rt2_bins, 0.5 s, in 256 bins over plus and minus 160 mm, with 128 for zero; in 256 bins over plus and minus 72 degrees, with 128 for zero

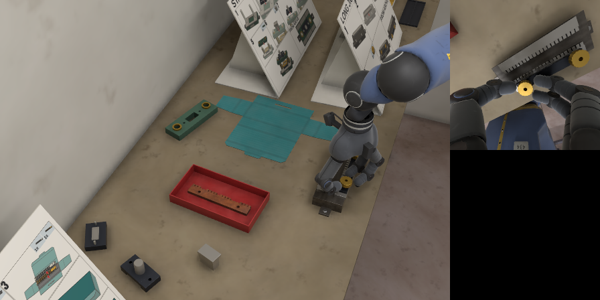R 494 -136 47, 0 0 -100, -25 -97 0, 28, tips 0 -26 159, 15 24 160, -15 25 160. Base. Camera 86 670 987, 50 -52 -69, -73 -69 -1

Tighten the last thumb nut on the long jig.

0 128 128 128 128 128 212 207 128 128 128 128 128 128 128 128 128 128 128 128
